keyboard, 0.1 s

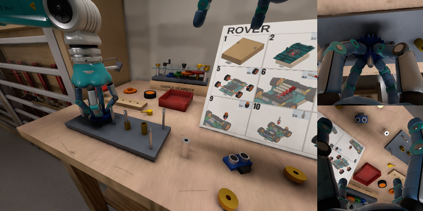R 120 -38 161, 0 100 0, -85 0 53, 126, tips 0 -73 123, 72 0 123, 0 72 123, -72 0 123. L -160 155 274, 0 100 0, 96 1 29, 19, tips 0 15 122, 17 0 119, 0 -17 122, -17 0 120. Base. Head 32 27. Camera 208, 0 45 89, 100 0 0

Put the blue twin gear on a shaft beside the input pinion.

L> f1 x15
